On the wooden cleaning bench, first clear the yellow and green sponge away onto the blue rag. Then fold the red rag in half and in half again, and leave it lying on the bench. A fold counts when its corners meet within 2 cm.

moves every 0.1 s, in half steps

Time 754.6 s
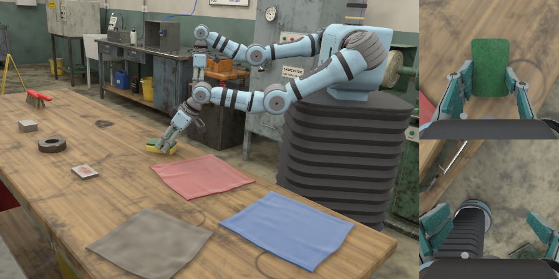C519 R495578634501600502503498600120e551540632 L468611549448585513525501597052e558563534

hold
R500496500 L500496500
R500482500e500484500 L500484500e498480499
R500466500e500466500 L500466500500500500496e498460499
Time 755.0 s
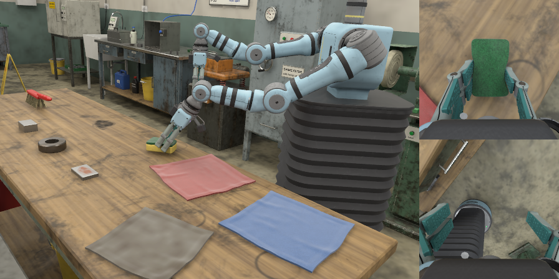C519 R494577634501600502503498600120e551539632 L468610549449585513525501597051e558562534

R500454500e500454500 L500454500500500500509e498450499
R502456501e500456500 L502456501e498454499
R502464501e500464500 L502464501e500462500
R500482500e500480500 L500480500e501476498
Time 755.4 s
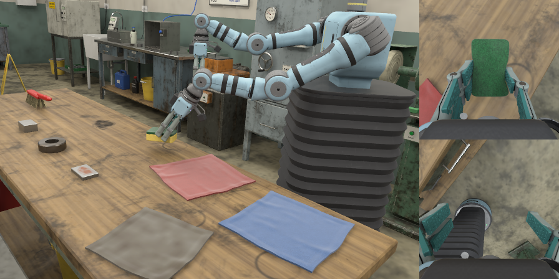C519 R495566634501600502503498600120e551529632 L468600549449585513525501597052e558552534

R500496500
hold
hold
hold
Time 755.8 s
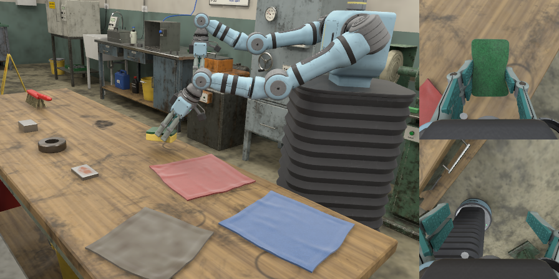C519 R494567634501600502503498600120e551528632 L467600549449585513525501597052e558551534

L503498497
L515496475500490500500
L528494453500480500500
L540496431500472500500
